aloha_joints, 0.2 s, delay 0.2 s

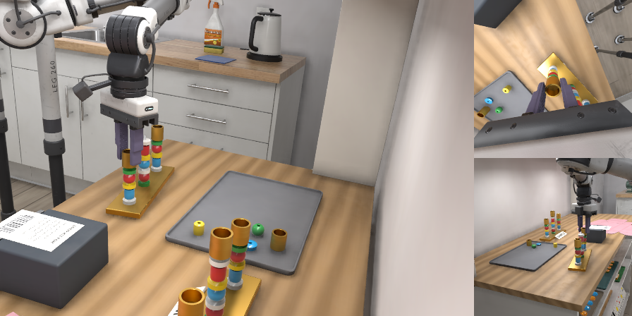R joints -61 107 95 132 80 75 -151, 595 -29 117, 0 0 -100, -99 13 0, 29. Torso joints 642. Base. Camera 1141 -587 436, -45 81 -37, 85 52 9
[-1.065, 1.875, 1.653, 2.306, 1.398, 1.311, -2.643, 0.26, 0.642, 0.000, 0.000, 0.000]

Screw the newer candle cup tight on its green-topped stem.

[-1.067, 1.869, 1.649, 2.307, 1.402, 1.317, -2.549, 0.16, 0.642, 0.000, 0.000, 0.000]
